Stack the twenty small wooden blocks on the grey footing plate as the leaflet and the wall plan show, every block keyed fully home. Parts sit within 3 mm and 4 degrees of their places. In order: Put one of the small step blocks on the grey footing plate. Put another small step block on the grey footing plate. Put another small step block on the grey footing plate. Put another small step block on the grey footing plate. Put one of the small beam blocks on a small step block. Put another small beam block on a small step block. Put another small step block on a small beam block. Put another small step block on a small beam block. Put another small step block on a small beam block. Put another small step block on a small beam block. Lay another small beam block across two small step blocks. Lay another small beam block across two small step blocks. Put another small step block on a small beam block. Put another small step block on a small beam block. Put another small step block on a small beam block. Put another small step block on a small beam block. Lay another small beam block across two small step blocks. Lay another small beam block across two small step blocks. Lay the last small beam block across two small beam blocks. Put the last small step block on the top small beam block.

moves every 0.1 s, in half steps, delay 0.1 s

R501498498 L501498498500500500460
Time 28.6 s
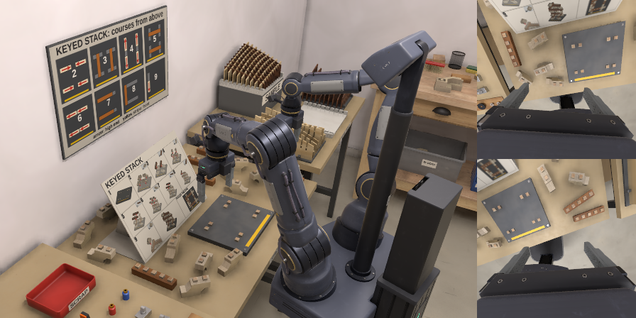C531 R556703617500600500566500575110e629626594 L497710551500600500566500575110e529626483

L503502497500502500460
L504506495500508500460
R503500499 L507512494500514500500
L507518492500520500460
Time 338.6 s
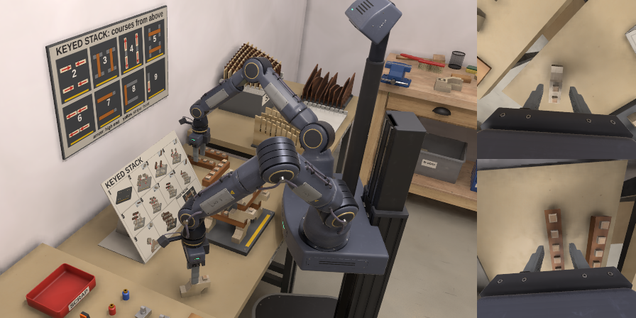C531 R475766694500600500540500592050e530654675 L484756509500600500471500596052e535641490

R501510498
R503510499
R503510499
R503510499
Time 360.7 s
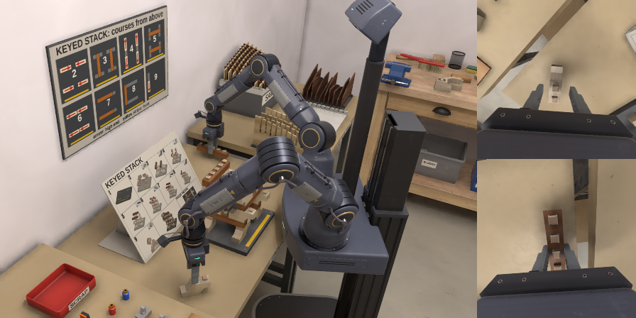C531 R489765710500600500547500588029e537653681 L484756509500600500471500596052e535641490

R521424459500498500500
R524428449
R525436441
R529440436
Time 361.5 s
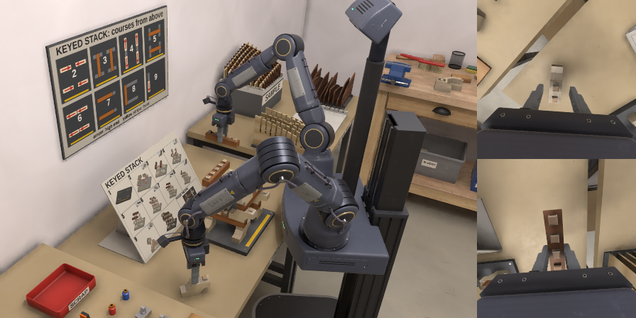C531 R499739688500600500546500589029e556629668 L484756509500600500471500596052e535641490

R530442435
R530444435498498499500
R530444435
R530444435500498500500
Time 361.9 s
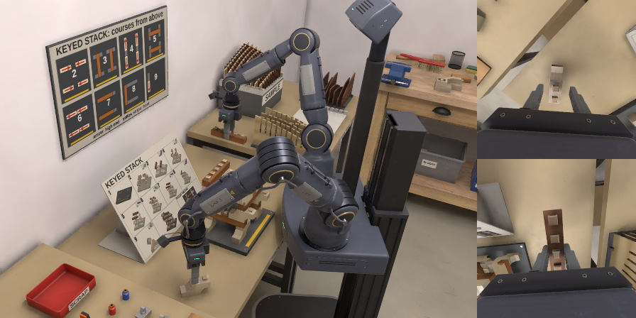C531 R507725672499600500544500590029e569621662 L484756509500600500471500596052e535641490

R532442431
R531442433
R529444432498498499500
R524446428
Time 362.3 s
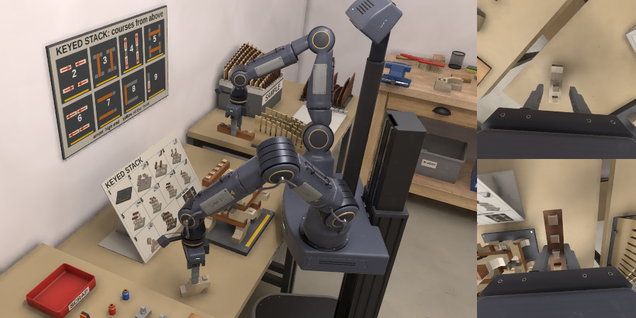C531 R513712657499600500543500590029e582618658 L484756509500600500471500596052e535641490

R519452424
R511464418
R502476413
R494488412500498500500
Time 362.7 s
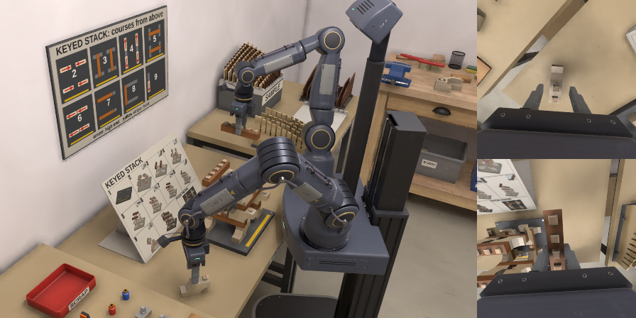C531 R516703639499600500543500590029e588618658 L484756509500600500471500596052e535641490

R488494409
R487498407
R487498407
R487498407
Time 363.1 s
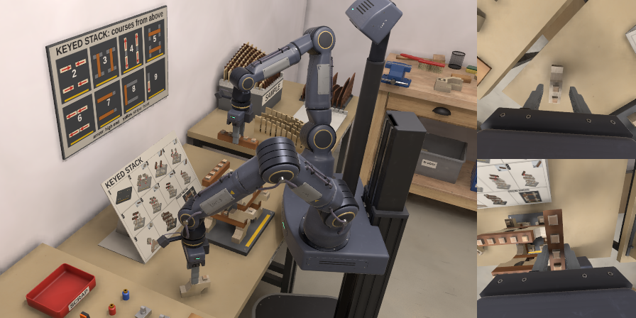C531 R514702619500600501542500591029e579618657 L484756509500600500471500596052e535641490

R487500409
R486500411
R486498411
R486498411
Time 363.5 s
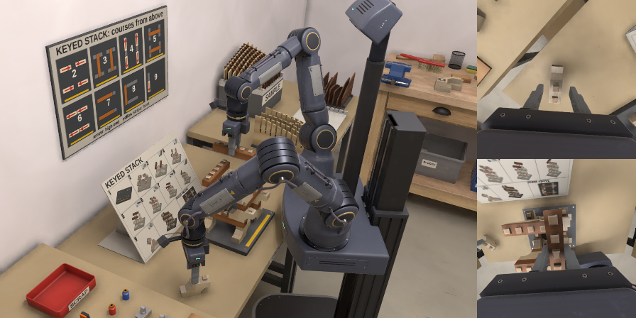C531 R510702599500600500542500591029e566618651 L484756509500600500471500596052e535641490

R485498412
R486500415
R490504427
R491516447
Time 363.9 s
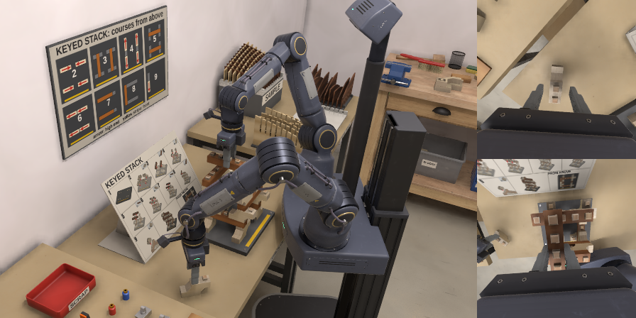C531 R507703580500600501542500591029e553620640 L484756509500600500471500596052e535641490

R491528462
R495528481
R498518493
R503508499
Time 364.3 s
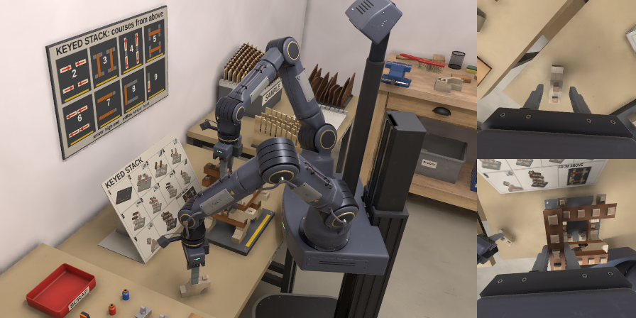C531 R505708572499600500542500591029e547622633 L484756509500600500471500596052e535641490

hold
hold
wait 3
R502498505
hold
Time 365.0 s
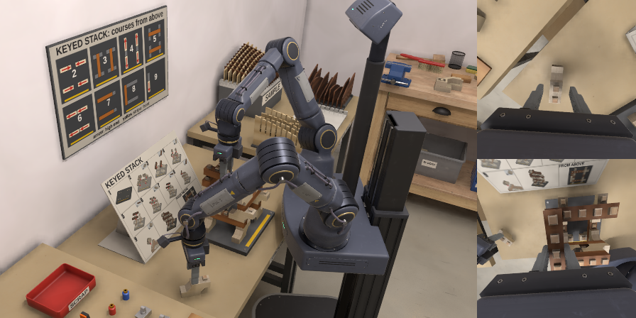C531 R505709572499600500542500591029e547623633 L484756509500600500471500596052e535641490

hold
hold
R500500500
R496502499499502497500
R496504500
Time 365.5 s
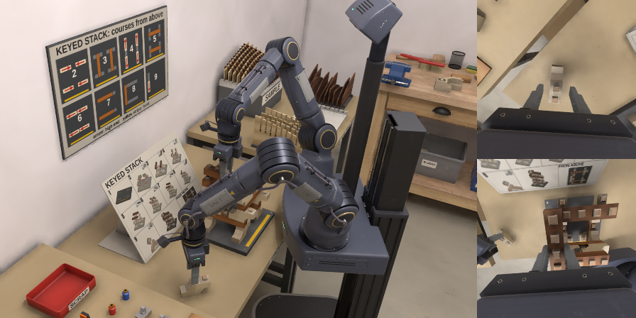C531 R505709573499600500542500591029e547623633 L484756509500600500471500596052e535641490

R499504502
R502502501
R502502501
hold
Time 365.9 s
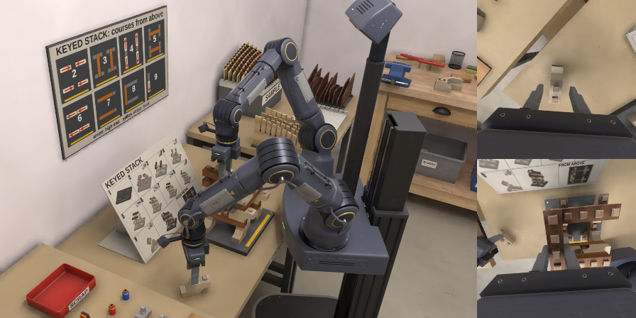C531 R504710572501600500543500590029e545623633 L484756509500600500471500596052e535641490

hold
hold
R502500501
R501500498
R501500498
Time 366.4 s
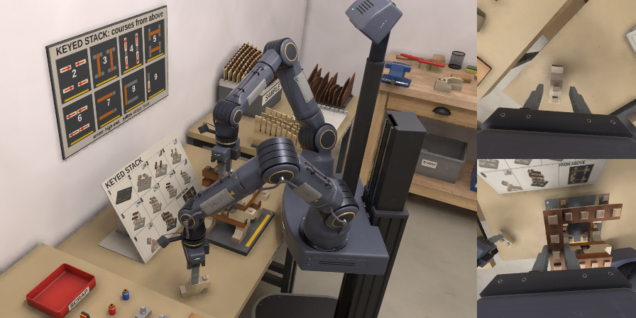C531 R504711572501600500543500590029e545623633 L484756509500600500471500596052e535641490

R503500499
R502502501
hold
hold
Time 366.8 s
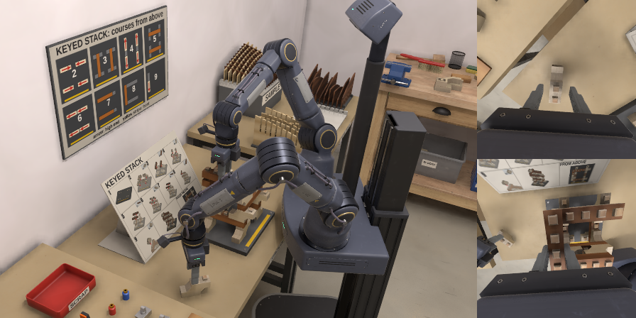C531 R503711572501600500543500590029e545624632 L484756509500600500471500596052e535641490

hold
R503498503
hold
hold
R501500503
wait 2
R504500501
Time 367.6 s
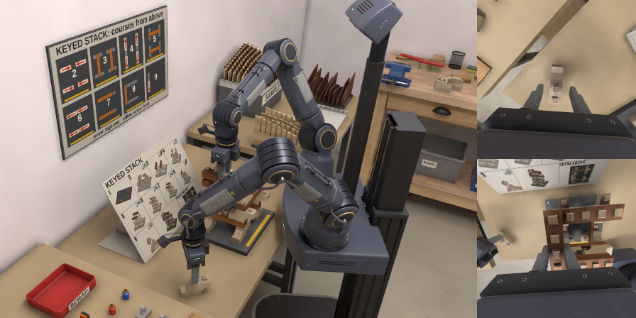C531 R503711572500600500543500590029e545624632 L484756509500600500471500596052e535641490

hold
hold
R501500503
hold
R502498501
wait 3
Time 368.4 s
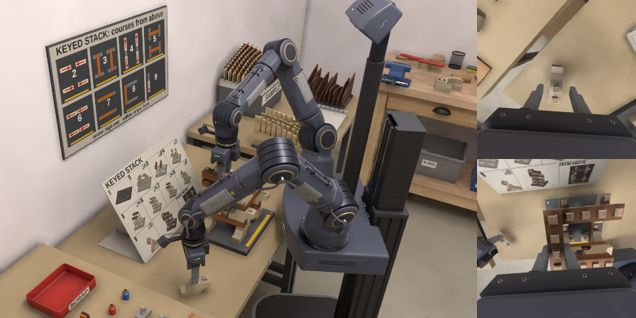C531 R503711572501600500543500590029e545624632 L484756509500600500471500596052e535641490

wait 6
R504500501
hold
hold
hold
R501500503
hold
hold
hold
R504500501
R504502501
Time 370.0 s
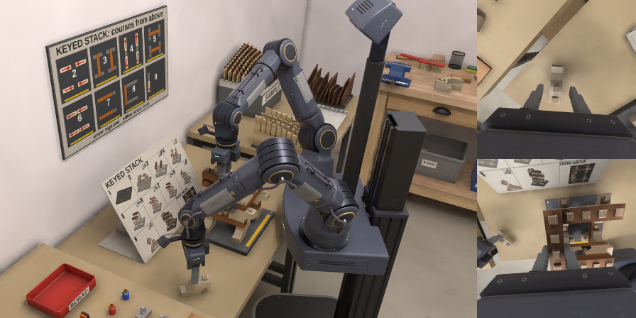C531 R503712572501600500543500590029e545624632 L484756509500600500471500596052e535641490

hold
R501500503
R501500503
R502502501
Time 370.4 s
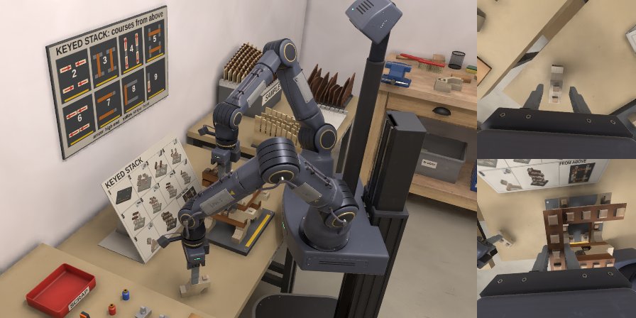C531 R504712572501600500543500590029e545624632 L484756509500600500471500596052e535641490

hold
R502500501
R501500503
hold
R502500501
R502502501
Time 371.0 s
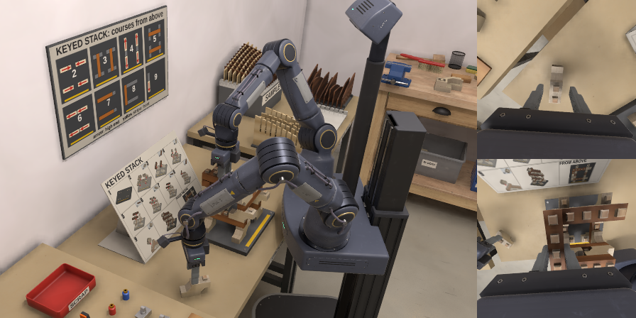C531 R503713572501600500543500590029e544624632 L484756509500600500471500596052e535641490

hold
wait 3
R503500503
hold
hold
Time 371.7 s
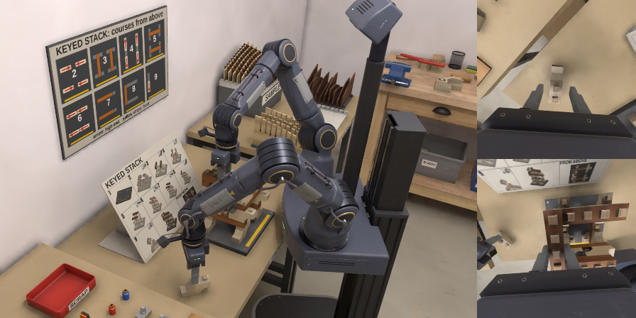C531 R504713572500600500543500590029e544624632 L484756509500600500471500596052e535641490

R502500501500500500500
hold
hold
hold
hold
hold
R504502501
hold
R502498501
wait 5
R504500501500500500521
hold
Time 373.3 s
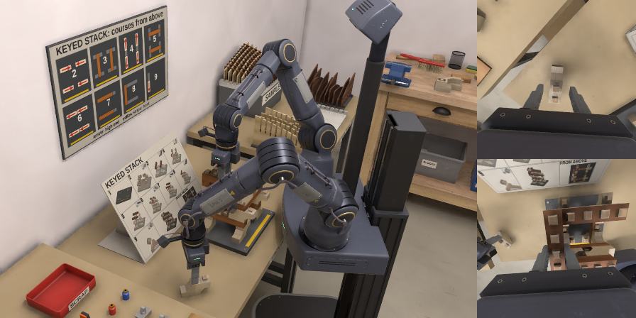C531 R504713572500600500543500590029e544624632 L484756509500600500471500596052e535641490

hold
R501498503
hold
hold
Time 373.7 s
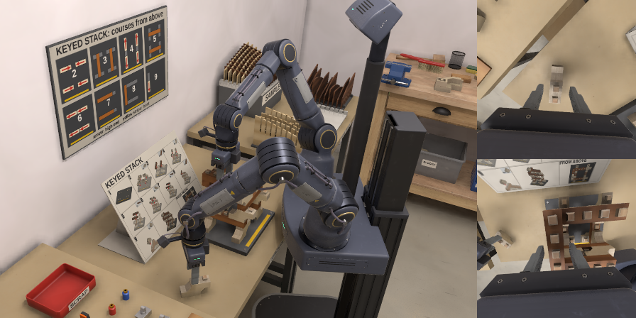C531 R504714572500600500543500590050e544624632 L484756509500600500471500596052e535641490

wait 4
R502496501
R504490501
R504480501
R504468501
R503458503
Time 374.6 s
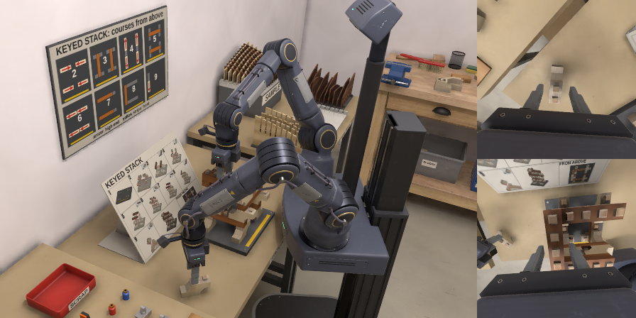C531 R504711572500600500543500590050e545623632 L484756509500600500471500596052e535641490

R505450509
R510450519
R516458530
R518468537
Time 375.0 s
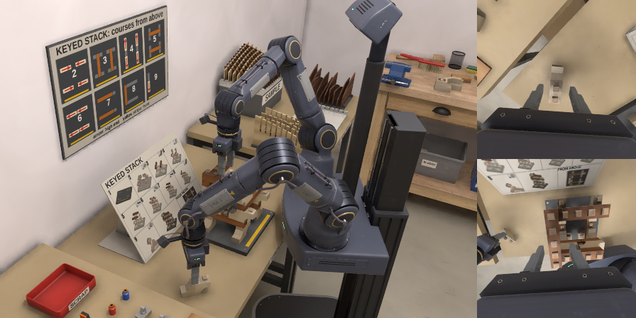C531 R505702574500600500543500590050e549621635 L484756509500600500471500596052e535641490

R516480534
R514486529
R510490519
R507494514
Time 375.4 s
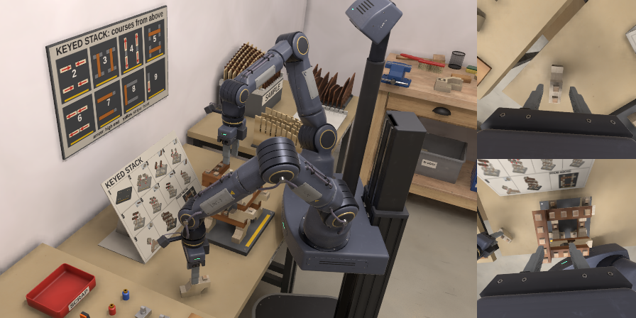C531 R508696581500600500543500590050e555619640 L484756509500600500471500596052e535641490

hold
hold
R502498501
hold
R503498503
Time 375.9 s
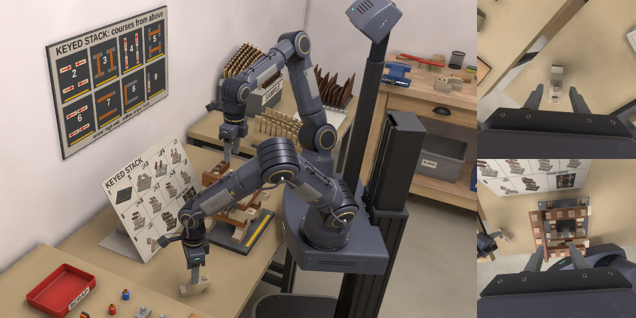C531 R508696582500600500543500590050e557619642 L484756509500600500471500596052e535641490

R506498513497500503500
R509498527492500503500
R514494542487500506500
R517492556484500509500
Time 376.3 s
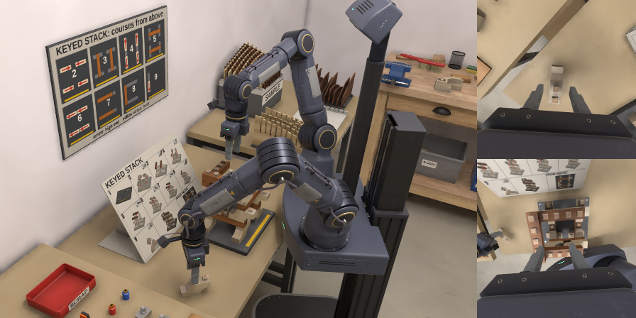C531 R509695586499600496543504590050e560618644 L484756509500600500471500596052e535641490

R521492571481500510500
R522494580479500511500
R523494582476500512500
R522498580475500509500
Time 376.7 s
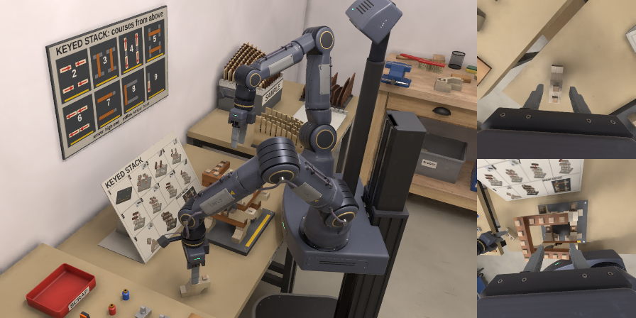C531 R514694601491598481542522588050e579617656 L484756509500600500471500596052e535641490

R522502582474500511500
R519506578473500513500
R520508575476500512500
R520510570479500511500
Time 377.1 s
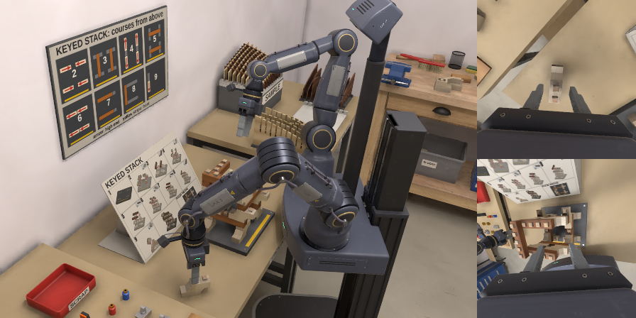C531 R518695619482590461539543581050e600619659 L484756509500600500471500596052e535641490

R518510557481500510500
R514508542484500507500
R511508528490500505500
R506506517
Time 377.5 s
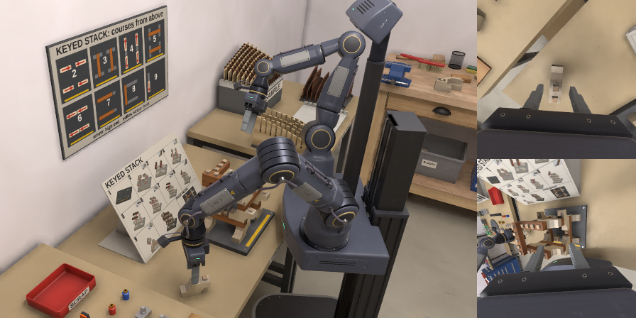C531 R521697630476583449536556574050e608620657 L484756509500600500471500596052e535641490

R505502509499500502500
hold
hold
hold
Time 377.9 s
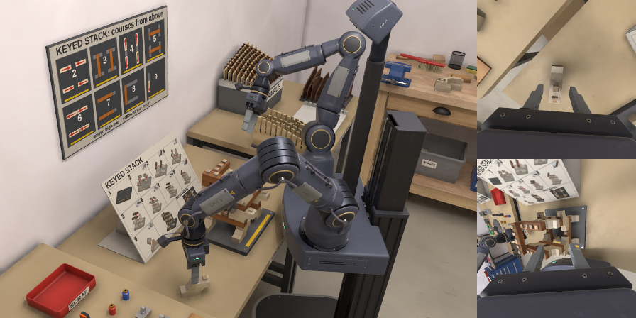C531 R522698632475582448535557574050e609621657 L484756509500600500471500596052e535641490

hold
hold
R501500498
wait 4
L502502501
L503506499
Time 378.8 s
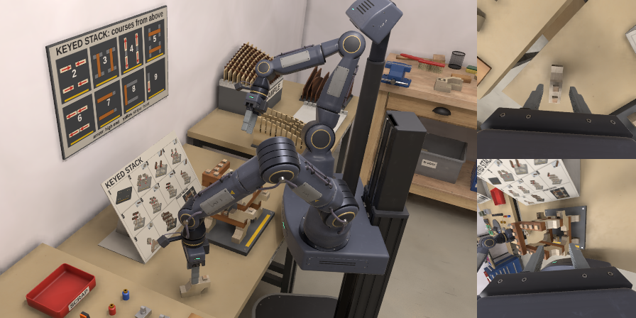C531 R521698632475582448535557574050e609621657 L484756509500600500471500596052e535641490

L503510499
L504510500
L504510500
L503508499
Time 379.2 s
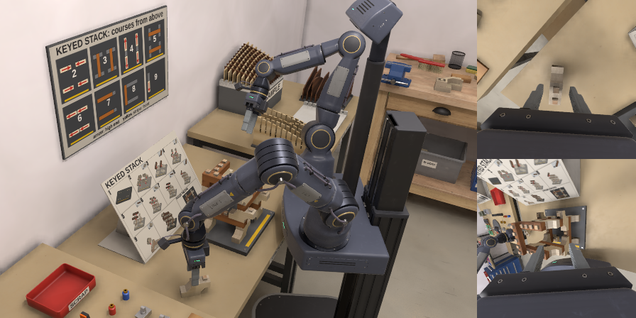C531 R521698632475582448535557574050e609621657 L484758509500600500471500596052e534642490

L502510501
L504510501
L504510501
L502508501
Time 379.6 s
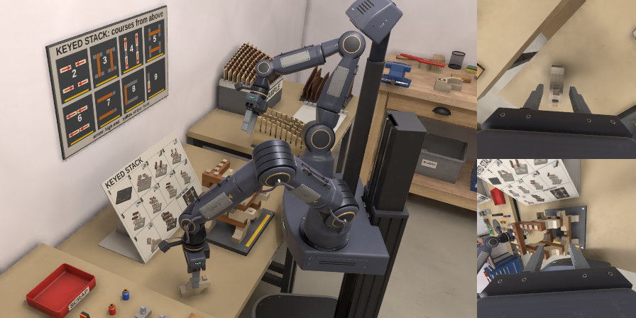C531 R521698632475582448535557574050e609621657 L484761509500600500471500596052e532643490

L502508501
L502510501
L502510501
L501510498
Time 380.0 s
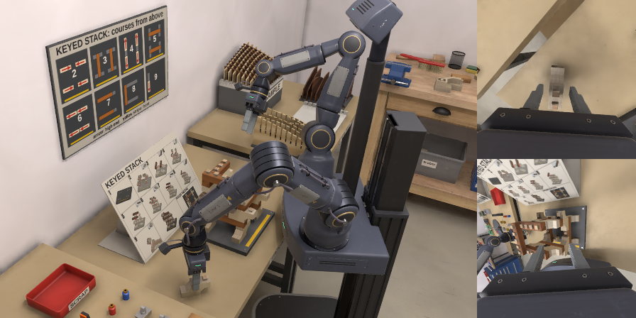C531 R521698632475582448535557574050e609621657 L484763509500600500471500596052e531644490

L501510498
L503510499
L502510501
L502510501
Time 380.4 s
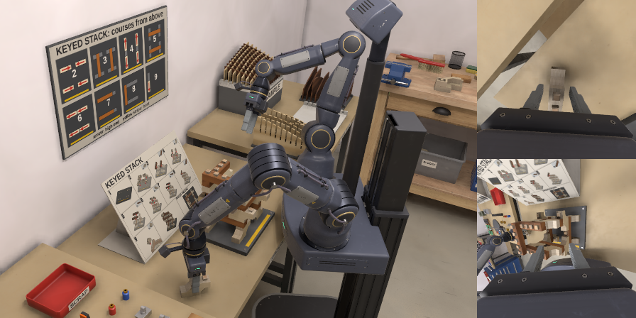C531 R521698632475582448535557574050e609621657 L484765509500600500471500596052e530646490

L500510500
L502510501
L502510501
L502510501
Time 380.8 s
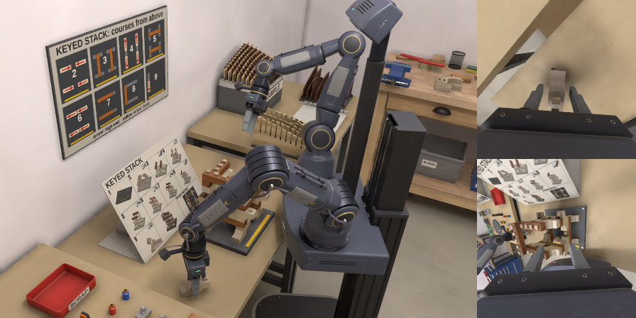C531 R521698632475582448535557574050e609621657 L484768509500600500471500596052e528647490

L500508500
hold
L502500501
hold
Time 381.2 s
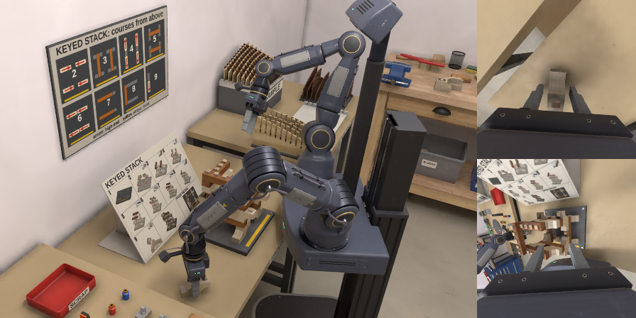C531 R521698632475582448535557574050e609621657 L484770509500600500471500596052e527648490

hold
L503500499500502500460
L503500499500502500460
L502498501500500500460
L502498501
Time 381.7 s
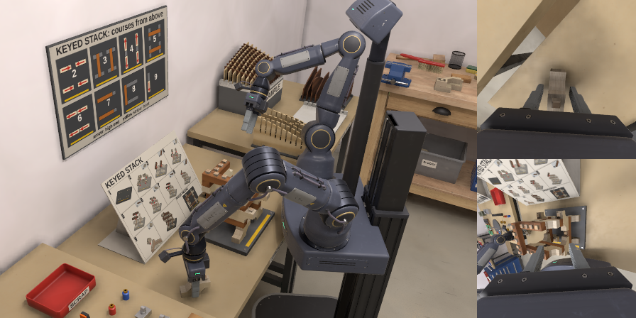C531 R521698632475582448535557574050e609621657 L484770509500600500472500596052e527648490

L502498501500500500460
L501500498500500500469
hold
L502500501
hold
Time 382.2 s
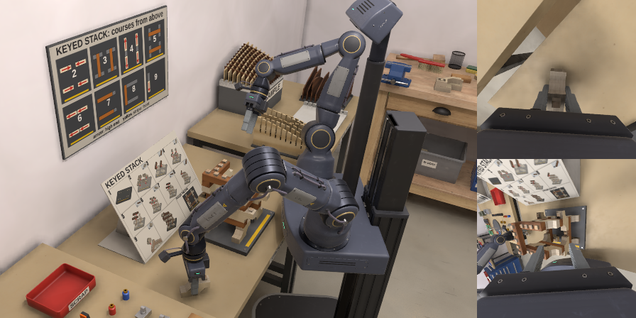C531 R521698632475582448535557574050e609621657 L484770509500600500471500596029e527648490

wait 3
L504486501
L506472502
L504456506
L505442510500502500500
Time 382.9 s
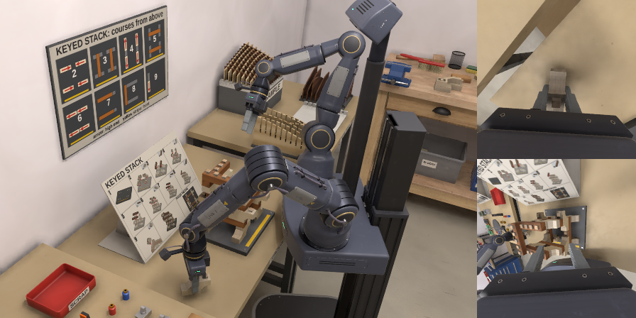C531 R521698631475582448535557574050e609621657 L485768509500600500471500596029e529646490

L504426517500508500500
L506418522500512500500
L509414527500516500500
L512416530500520500500e543466504
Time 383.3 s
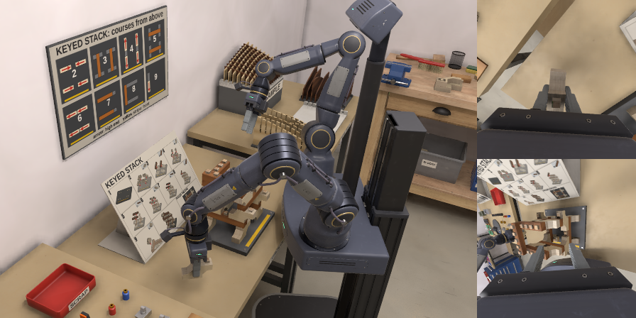C531 R521698631475582448535557574050e609621657 L485755512500600500475500597029e537638492

L513416537500526500500
L516420541501528498500
L516418541501530498500
L514418540500530500500
